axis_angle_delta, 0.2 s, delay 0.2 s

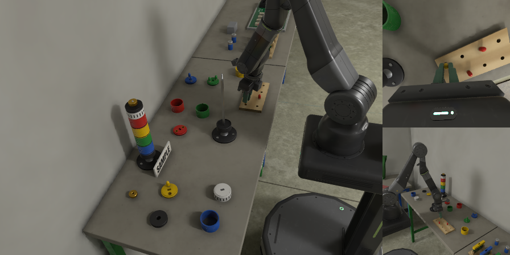R 419 -198 47, 17 -6 -98, -33 -94 0, 11. Base. Camera 200 856 911, 31 -66 -69, -94 -33 -10

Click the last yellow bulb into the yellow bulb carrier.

position: -1.8 2.9 4.3; rotation: 0.10 0.15 0.98 0.5; gripper: 0.0
base: 0.0 0.0 0.0
